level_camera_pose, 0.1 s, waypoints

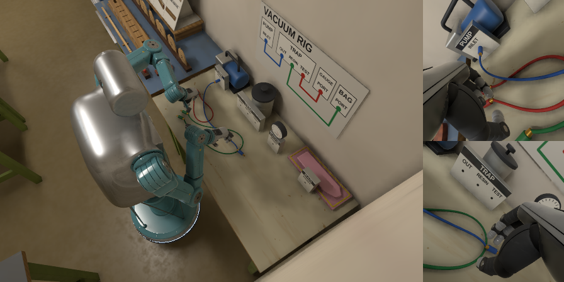R -21 1076 606, 6 100 3, 87 -7 49, 34, tips 15 22 124, 21 72 126, 4 71 125. L -176 1115 870, -15 98 12, -61 0 -79, 14, tips 17 -26 107, 17 -68 108, 6 -43 74. Base. Camera 1179, -5 87 49, 100 6 0
R495769401506600503587493549034t500500500i500500500m500500500 L456779467485598512439500421014t500500500i500500500m500500500 B500500500

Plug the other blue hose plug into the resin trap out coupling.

R495769402507600504587491549051t500478501i496522501m501476474 Lm500500499 B500499500
